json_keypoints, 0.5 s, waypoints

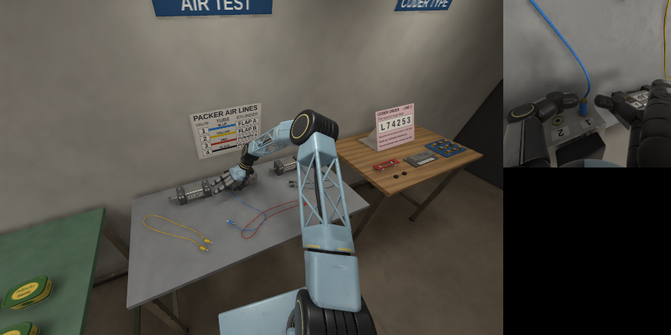R 818 94 55, -4 45 -89, -15 88 45, 24, tips 0 -25 157, 30 114 166, 0 22 160, -30 115 165. Base. Camera 22 181 915, 73 -19 -65, -26 -97 0
{"arm": {"points": [823.4, 39.6, 162.2, 821.7, 74.1, 45.2, 815.3, 113.0, 65.1], "thumb": [0.0, -25.4, 157.3], "index": [30.3, 114.3, 165.9], "middle": [0.0, 22.0, 159.5], "ring": [-30.3, 115.4, 164.5]}, "base": [0.0, 0.0, 0.000]}

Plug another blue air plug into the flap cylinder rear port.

{"arm": {"points": [751.0, 61.7, 188.1, 753.6, 82.9, 68.1, 736.6, 119.0, 81.5], "thumb": [0.0, -24.2, 157.5], "index": [30.3, 120.9, 160.4], "middle": [0.0, 21.9, 159.5], "ring": [-30.3, 123.9, 157.5]}, "base": [0.3, 0.0, 0.000]}
